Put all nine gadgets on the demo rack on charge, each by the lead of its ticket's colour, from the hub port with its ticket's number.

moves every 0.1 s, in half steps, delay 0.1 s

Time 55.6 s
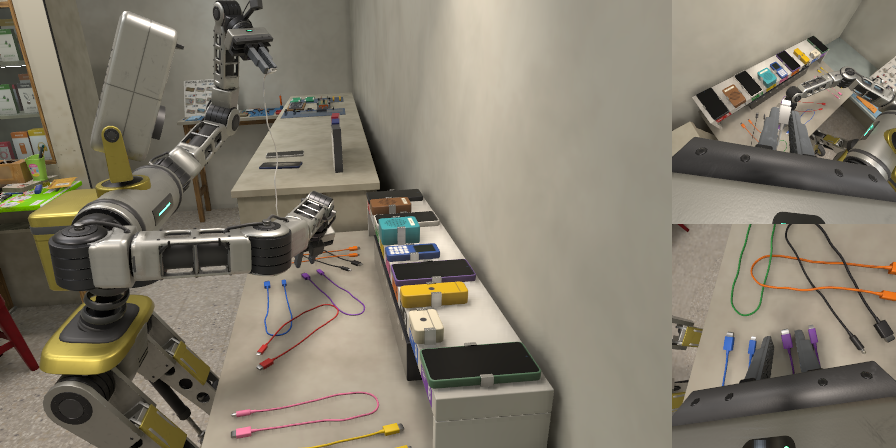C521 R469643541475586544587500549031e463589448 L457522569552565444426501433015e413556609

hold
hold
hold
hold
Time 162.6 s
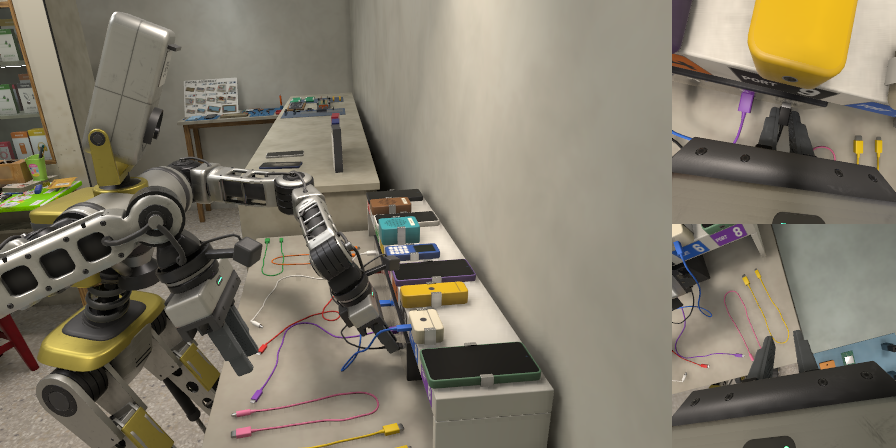C521 R465597379537593499497500400027e379567357 L518641443548588502505500400015e471584511

L511498501
L511498501
L513498500
L513500502
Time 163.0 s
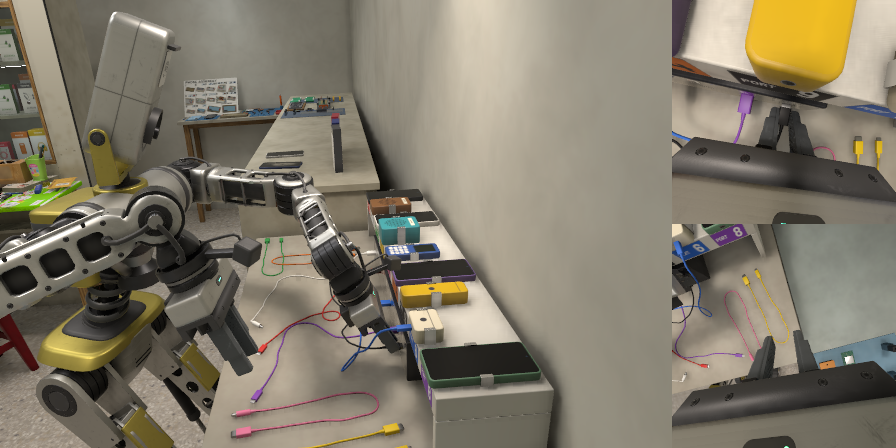C521 R465597379537593499497500400027e379567357 L518641443547588502505500400015e471584511

L513500502
L515500501
L518500503
hold
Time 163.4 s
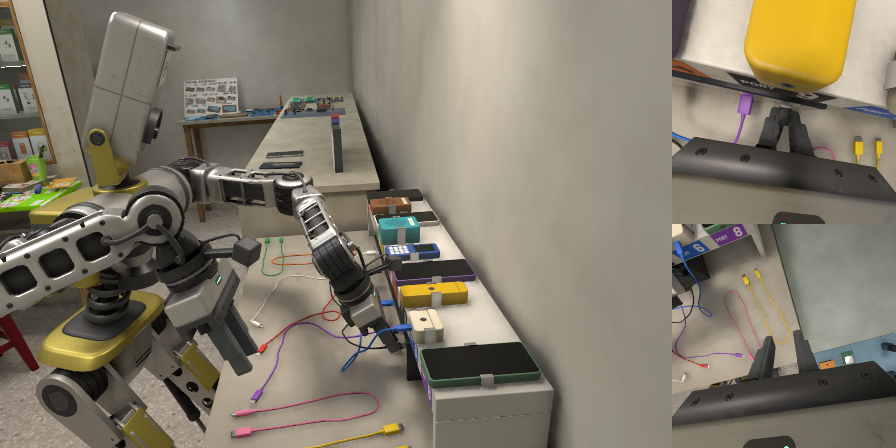C521 R465597379537593499497500400027e379567357 L518641443547588502505500400015e471585510

L518500503
hold
L513500502
hold
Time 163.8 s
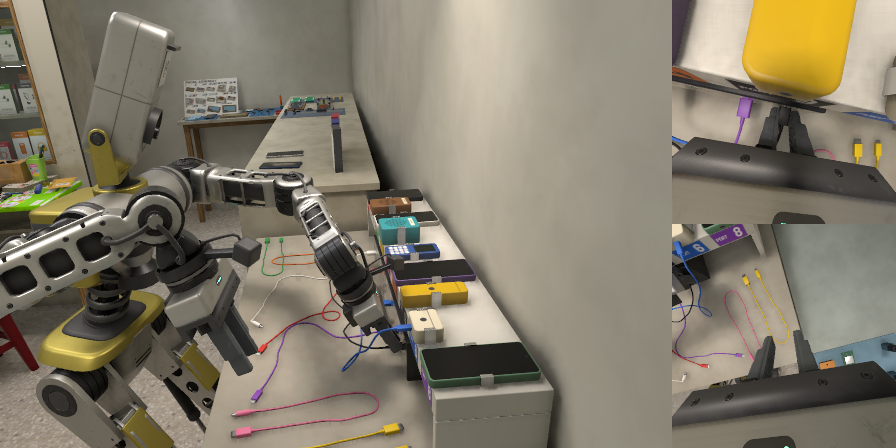C521 R465597379537593499497500400027e379567357 L519641443547588502504500400015e471585510

L509500501501500496500
L504500501
L503500501
L498498501
hold
